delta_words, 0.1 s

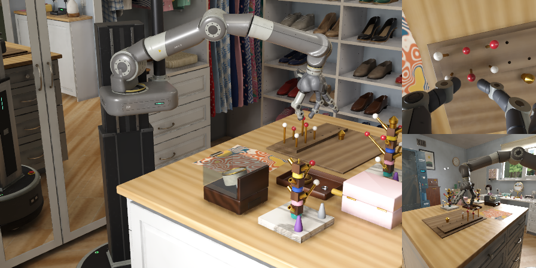R 404 678 2080, -9 99 14, 87 2 49, 28, tips 0 -27 175, 30 125 157, 0 25 178, -30 124 157. Base. Camera 823, -1 34 94, 100 2 0

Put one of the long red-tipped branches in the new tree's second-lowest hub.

R right 4 down 9 away 4 tipaway 1 open 1t500500500i500500500m500500500r500500500 B500500500
